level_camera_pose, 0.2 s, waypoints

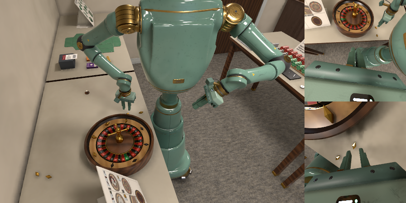R -136 857 850, 0 100 0, -97 0 23, 25. L 215 617 634, -66 75 1, 3 0 100, 4. Base. Camera 1754, 2 68 73, 100 -3 0
R466714462500600500403500523025 L554654409434575501503500600004 B500500500

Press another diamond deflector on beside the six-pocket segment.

L554654408434575501503500600007
